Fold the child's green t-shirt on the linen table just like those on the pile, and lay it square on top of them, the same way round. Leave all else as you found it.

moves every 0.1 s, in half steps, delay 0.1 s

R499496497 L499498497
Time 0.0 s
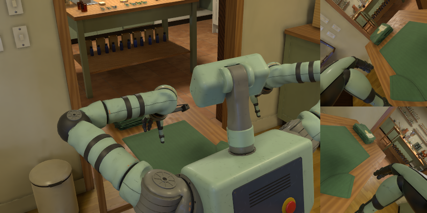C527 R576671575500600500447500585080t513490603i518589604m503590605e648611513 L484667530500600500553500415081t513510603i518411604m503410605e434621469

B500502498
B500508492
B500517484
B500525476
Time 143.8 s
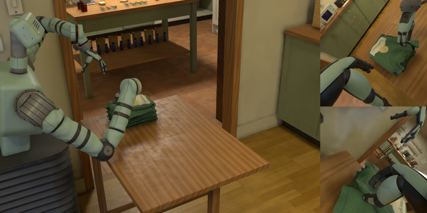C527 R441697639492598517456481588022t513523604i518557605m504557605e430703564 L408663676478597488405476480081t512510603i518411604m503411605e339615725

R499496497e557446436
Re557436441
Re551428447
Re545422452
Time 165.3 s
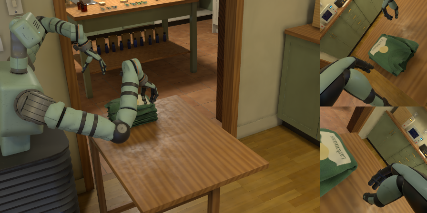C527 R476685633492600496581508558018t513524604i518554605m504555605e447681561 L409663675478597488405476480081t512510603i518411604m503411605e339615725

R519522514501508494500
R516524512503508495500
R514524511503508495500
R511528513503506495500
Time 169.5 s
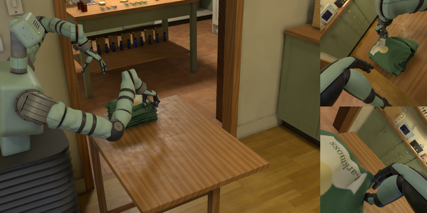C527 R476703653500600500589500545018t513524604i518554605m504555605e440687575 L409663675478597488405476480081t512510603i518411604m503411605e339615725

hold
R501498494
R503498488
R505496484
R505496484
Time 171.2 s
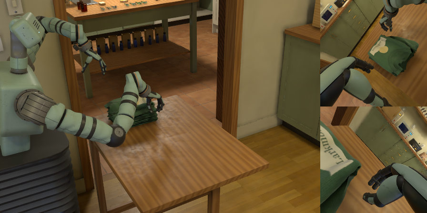C527 R482702642500600500589500545018t513524604i518554605m504555605e442689566 L409663675478597488405476480081t512510603i518411604m503411605e339615725

R501494494
hold
hold
hold
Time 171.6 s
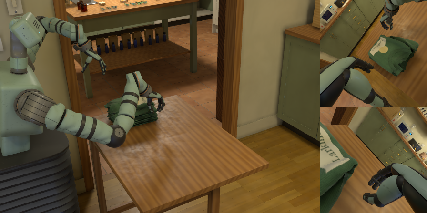C527 R482701641500600500589500545018t513524604i518554605m504555605e442688565 L409663675478597488405476480081t512510603i518411604m503411605e339615725

R497490493500498500500t500493500i500507500m500506500 L511502502502504497500t500495501i500505501m500506500
R497482489499498502500t500488500i500512500m500512500 L522506506501508494500t500489501i500511501m500511500
R500480488t500483500i500517500m500516500 L530508509502508492500t500487501i500513501m500512500
R498480487501498503500t500482500i500518500m500518500 L530510511504510493500t500487500i500511500m500512500
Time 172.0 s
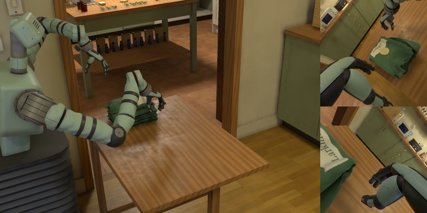C527 R482699640499600500589501546039t513514604i518565605m504566605e443688565 L413665677481598490403480484067t513501605i518422606m503421605e341617726

R498476485501496503500t500481500i500518500m500518500 L533510511503510490500t500489500i500510500m500512500
R498476485t500482499i500515500m500518500 L536512510503512490500t500488500i500510500m500512500
R495476485498498503500t500487499m500513500 L535512512503512490500t500488500i500510500m500512500
R495474485i500506499 L537514513505512489500t500495500i500502500m500501500
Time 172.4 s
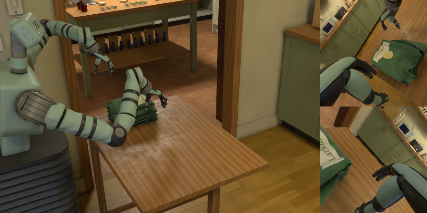C527 R482694637497600499588503548080t513492604i518586605m503587606e444686564 L421668680486599494401486492040t512487605i518434606m503435605e344621726

R493472484501496503500 L538514511506514487500t501483497i500510498m501505499
R491474483501496503500 L538514511504514486500t500499500i500504500m500503500
R491474483498496503500 L536516510503514488500t501493499i500507499m500505499
R490474485498496503500 L534516509505514489500t502484495i499513497m500509498
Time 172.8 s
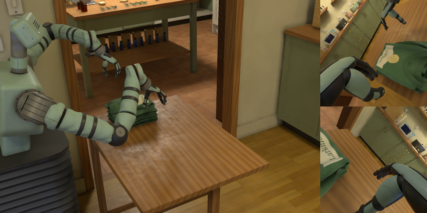C527 R480689634495600499586505550080t512489603i518589604m503590605e445685562 L430672683495600498400495503027t513479604i518441605m503439605e348626727

R488474486500496504500 L533516508501516487500t500503500i500499500m500500501
R485474486499496506500 L531518507499518486500m500498501
R485474486497494505500 L530518509497520486500t499512503
R484474483498494503500 L530518509495520485500
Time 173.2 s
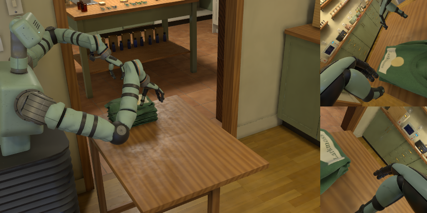C527 R478685631492600498584508553080t512489603i518589604m503590605e446683561 L437676685503600498401503515025t513479604i518442605m503440605e349630728

R483474482498494503500 L529520506495520485500
R483474482497494505500 L529518506495520485500
R482476484499494506500 L528518508494520487500
R482476484499494506500 L526518507494520487500
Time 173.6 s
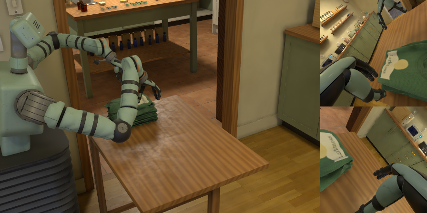C527 R474679627489599496581512557080t512490603i518589604m503590605e449678558 L445682687513599492406515531030t513482605i518440605m503440605e351639729

R480476483497494505500e514466476 L526518504494520487500
R478478482498494503500e516466474 L523518505494518487500
R478478482500494504500e510476480 L521518504496518488500
R479480485499496506500e508480486 L520518502496518488500
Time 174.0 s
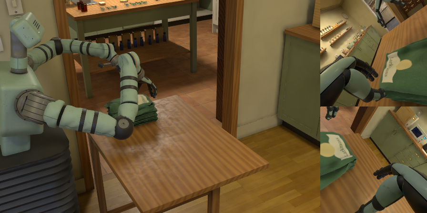C527 R470675624487599494579514560080t513490603i518589604m503590605e452672553 L451686688520597486413524542030t513482605i518440605m503440605e352645728

R479480485497496505500e506480487 L518516501496518488500
R479482485498494503500 L516518500496518488500
R479482485500494504500 L513516501496516488500
R479484485500496504500 L512514500497516489500
